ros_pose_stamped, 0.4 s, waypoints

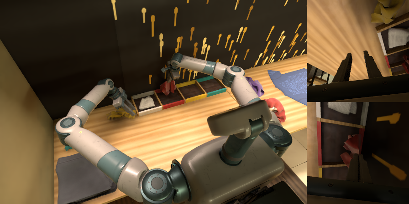R 840 -174 174, 37 -2 -93, 93 -4 37, 2. L 659 162 170, -17 -47 -87, 94 -34 0, 35. Base. Camera -118 326 1097, 63 -25 -73, -37 -93 -1
right_pose: {position: {x: 0.8396, y: -0.1743, z: 0.1735}, orientation: {x: 0.708, y: 0.681, z: 0.131, w: 0.137}}
right_gripper: {position: 0.0022}
left_pose: {position: {x: 0.6587, y: 0.1619, z: 0.1703}, orientation: {x: 0.792, y: 0.553, z: -0.211, w: 0.148}}
left_gripper: {position: 0.0348}
base: {forward: 0.0000, left: 0.0000, turn_left: 0.000}

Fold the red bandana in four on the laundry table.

right_pose: {position: {x: 0.8469, y: -0.1749, z: 0.1642}, orientation: {x: 0.705, y: 0.681, z: 0.138, w: 0.144}}
right_gripper: {position: 0.0000}
left_pose: {position: {x: 0.6588, y: 0.1618, z: 0.1703}, orientation: {x: 0.792, y: 0.553, z: -0.211, w: 0.148}}
base: {forward: 0.0000, left: -0.0001, turn_left: 0.000}
